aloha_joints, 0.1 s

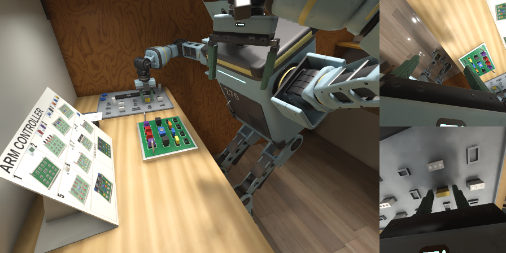R joints 112 88 -89 116 -94 83 -54, 398 -468 829, -1 0 -100, -99 14 1, 46. L joints 162 52 -85 114 -49 112 -78, 354 241 1160, 0 0 -100, 52 -86 0, 110. Torso joints 352. Base. Camera 630 556 1293, -38 -75 -54, -89 45 0
[2.831, 0.912, -1.482, 1.987, -0.857, 1.952, -1.357, 1.00, 1.955, 1.534, -1.555, 2.016, -1.633, 1.453, -0.946, 0.42, 0.352, 0.000, 0.000, 0.000]

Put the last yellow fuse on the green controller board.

[2.831, 0.912, -1.482, 1.987, -0.857, 1.952, -1.357, 1.00, 1.955, 1.534, -1.554, 2.016, -1.633, 1.453, -0.946, 0.19, 0.352, 0.000, 0.000, 0.000]
